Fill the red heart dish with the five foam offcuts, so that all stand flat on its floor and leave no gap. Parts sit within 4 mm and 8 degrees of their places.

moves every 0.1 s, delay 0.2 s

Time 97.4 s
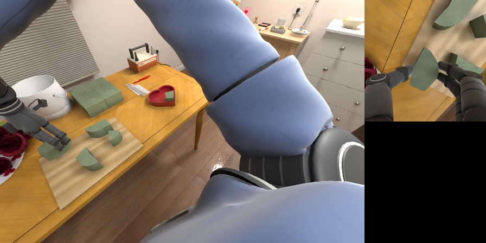C548 R372617327499600500596501472055t500461676i515538678m485539678e465483362

hold
hold
R503498502500504500500
R507496507500509500500
R513493514501517500500
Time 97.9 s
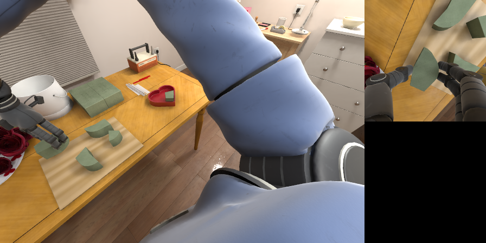C548 R372615327499600499596500472055t500461676i515538678m485539678e466481361

R519492520501524500500
R524491527500532500500e528504523
R528492531500537499500
R530495533500539499500
R530498533501539499500
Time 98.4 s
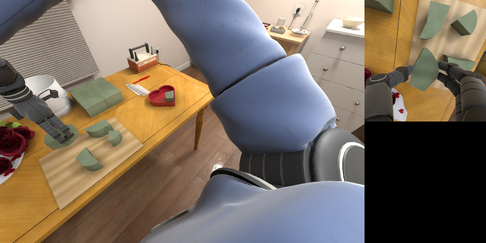C548 R379612336499600500580501440055t500461676i515538678m485539678e476482369

R531499534501540499500e534511524
R530499533501540499500e534510522
R531499534500540499500e535511521
R530499533500539500500e535512520
R530499534501540500500e535512519
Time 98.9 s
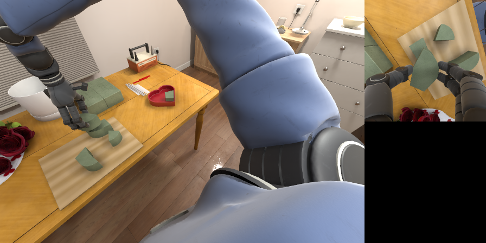C548 R395611354500600500520500402055t500461676i515538678m485539678e494487382

R530498534501540499500e534512517
R530499534501540499500e535513516
R530499533501540499500e533509512
R531499534501540499500e532496505
R531498534501540499500e531496504
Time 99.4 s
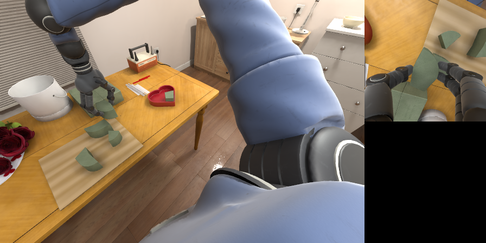C548 R411611373500600500450500414055t500461676i515538678m485539678e514493392

R530498533501540500500e532504507
R530498534501540500500e533511509
R531499535501539500500e533514509
R531499534501539499500e530510506
R530498533501540499500e526497500
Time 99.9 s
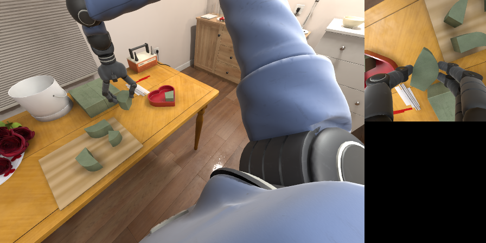C548 R427611391500600500405500470055t500461676i515538678m485539678e531494395

R530498533501540500500e525497499
R530498533502540500500e527507503
R531499534501539500500e527513505
R531502534501539500500e525515505
R529505533501539500500e523516505
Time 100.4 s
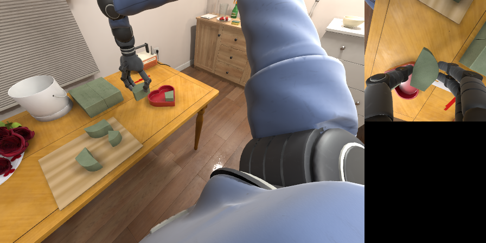C548 R443611410501600501409500541055t500461676i515538678m485539678e547496397

R526508529502535499500e519517505
R521508524502529499500e514514504
R515507516501520500500e510511503
R509503509501512500500
R504500503501505500500
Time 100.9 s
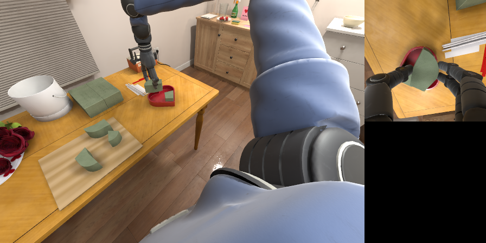C548 R458615426501600501453500588055t500461676i515538678m485539678e558503399

hold
hold
hold
hold
hold
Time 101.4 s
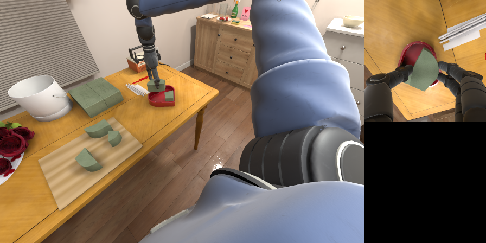C548 R460616429501600501463499593055t500461676i515538678m485539678e560504399

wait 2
R498500499500501500500
R497502499
R498506499
R499509499
R500510498500501500500
R500509497
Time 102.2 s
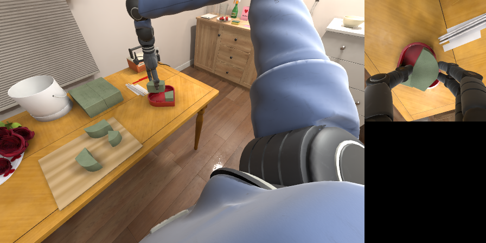C548 R459618429501600501463499593055t500461676i515538678m485539678e559505399

R501506497
R501504498
R500504498
R499505498
R500507499
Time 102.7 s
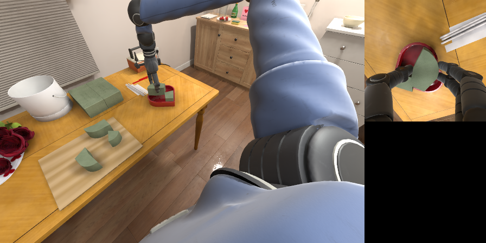C548 R460623429501600501464499593055t500461676i515538678m485539678e559508400

R500508499
R500511499500502500500e496506502
R499512500500503500500
R499509500500503500500
R500506500t500507499i500494500m500493499
